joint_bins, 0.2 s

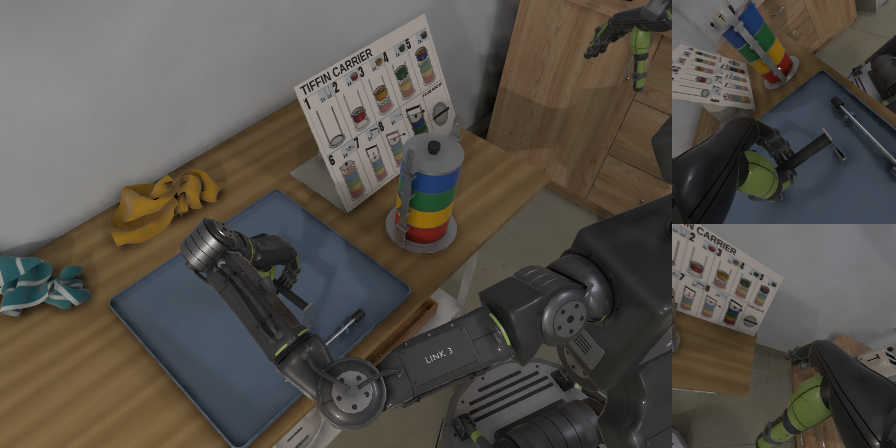R joints 144 39 -83 108 -72 102 -108, 339 -121 352, 0 0 -100, 100 0 0, 96, tips 15 -12 123, 21 106 124, 4 106 125, -13 107 122, -28 104 102. L joints -30 84 50 77 118 -102 -77, 326 545 86, 0 0 -100, -37 93 0, 10, tips 15 -35 124, 23 -60 125, 5 -60 125, -10 -40 60, -21 -40 54. Torso joints 230. Base. Camera -247 676 900, 61 -26 -75, -40 -91 -1

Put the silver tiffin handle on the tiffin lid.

128 128 128 128 128 128 128 255 128 128 128 128 128 128 128 128 128 128 128 128 128 128 128 128 128 128 128 128 128 128 0 128 128 128 128 128 128 128 128 128 128 127 127 128 127 127 128 128 128 128
